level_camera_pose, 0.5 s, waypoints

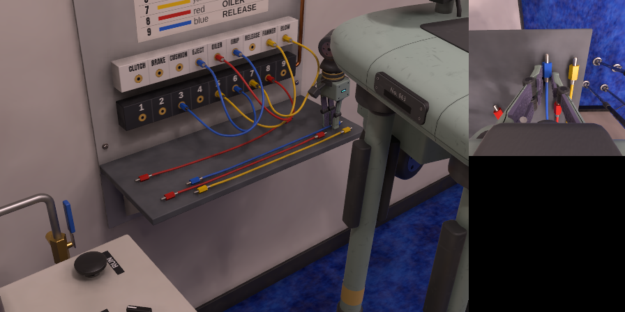R 282 818 1502, 7 100 5, 57 0 -82, 14. Base. Camera 1637, 0 53 85, 100 1 0
R571704626507600505557500418014 B500500500

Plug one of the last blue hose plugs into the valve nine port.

R574697630505600505569500428000
